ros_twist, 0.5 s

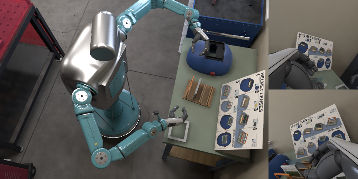R 541 -46 1003, 0 92 -38, 100 0 0, 19, tips 16 29 125, 21 64 125, 4 64 125. L 523 275 1096, -1 -90 -43, -100 0 1, 30, tips 15 -23 125, 21 -69 126, 4 -68 125. Base. Camera 540 -511 2244, -21 35 -91, 92 39 -6

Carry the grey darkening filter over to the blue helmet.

right_twist: {linear: {x: 0.073, y: 0.144, z: -0.093}, angular: {x: 0.32, y: 0.00, z: 0.01}}
right_gripper: {position: 0.019}
right_thumb: {thumb_x: 0.000, thumb_y: 0.000, thumb_z: 0.000}
right_index: {index_x: 0.000, index_y: 0.000, index_z: 0.000}
right_middle: {middle_x: 0.000, middle_y: 0.000, middle_z: 0.000}
left_twist: {linear: {x: 0.082, y: -0.050, z: -0.054}, angular: {x: -0.29, y: 0.00, z: 0.00}}
left_gripper: {position: 0.025}
left_thumb: {thumb_x: 0.000, thumb_y: -0.002, thumb_z: 0.000}
left_index: {index_x: 0.000, index_y: 0.002, index_z: 0.000}
left_middle: {middle_x: 0.000, middle_y: 0.001, middle_z: 0.000}
cmd_vel: {linear: {x: 0.000, y: 0.000}, angular: {z: 0.000}}
